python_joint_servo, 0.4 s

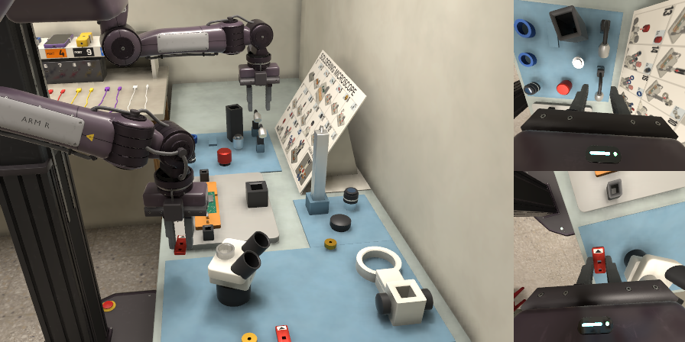R joints -43 10 1 115 -23 -70 125, 209 -234 95, 0 -1 -100, 99 -12 0, 22. L joints -2 -1 13 95 -4 -92 -99, 431 305 149, 0 0 -100, 100 1 0, 40. Torso joints 888. Base. Camera 269 -968 655, 10 86 -49, 99 -12 -1
right.servo_j([-0.758, 0.171, 0.024, 2.016, -0.407, -1.228, 2.181])
right.gripper.move(0.022)
left.servo_j([-0.041, -0.011, 0.232, 1.652, -0.066, -1.607, -1.727])
left.gripper.move(0.040)
torso.move(0.888)
base.move(0.000, 0.000, 0.000)

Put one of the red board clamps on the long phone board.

right.servo_j([-0.571, 0.307, -0.367, 1.953, -0.149, -1.310, 2.246])
right.gripper.move(0.009)
